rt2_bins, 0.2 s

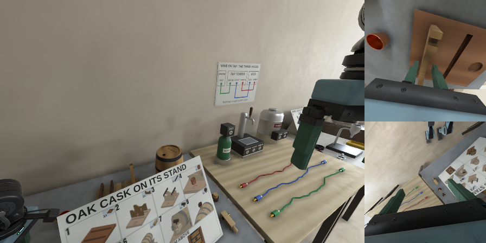R 355 -247 438, 0 0 -100, 0 100 0, 110. L 389 453 94, -3 19 -98, -99 -16 0, 34. Base. Camera 181 0 565, 94 0 -34, 0 -100 0

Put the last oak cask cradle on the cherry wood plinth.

0 128 128 128 128 128 128 0 130 119 153 107 107 125 177 128 128 128
